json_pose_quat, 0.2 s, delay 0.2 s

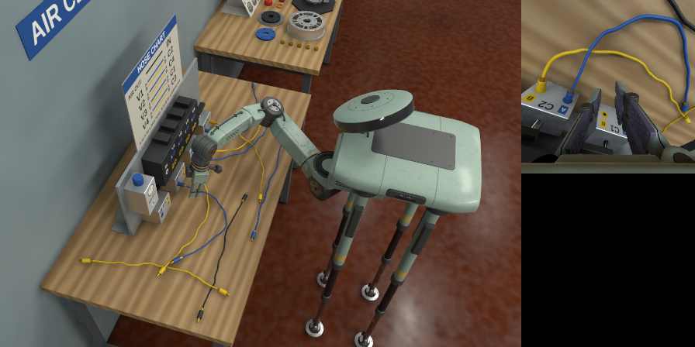R 705 158 97, 18 9 -98, -50 87 -1, 23. Base. Camera 216 1169 1528, 15 -63 -76, -96 -28 4
{"arm": {"position": [0.705, 0.158, 0.097], "rotation": [0.099, -0.257, 0.961, 0.023], "gripper": 0.023}, "base": [0.000, 0.000, 0.000]}

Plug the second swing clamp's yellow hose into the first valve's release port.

{"arm": {"position": [0.702, 0.260, 0.094], "rotation": [0.098, -0.382, 0.918, 0.040]}}
